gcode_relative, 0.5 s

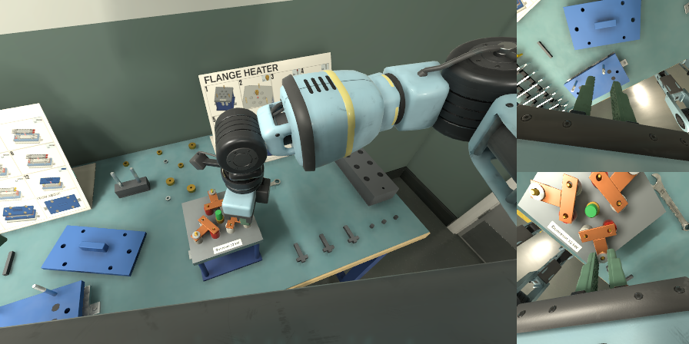R 375 -16 169, 0 -1 -100, 96 -29 0, 15. L 339 398 251, 0 0 -100, -53 -85 0, 25. Base. Head -7 50. Camera 121 -9 613, 63 -8 -77, -12 -99 0

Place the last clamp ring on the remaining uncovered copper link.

T1 G91 G1 X0.0 Y0.0 Z-9.3 A0.0 B0.0 C0.0 S0.0
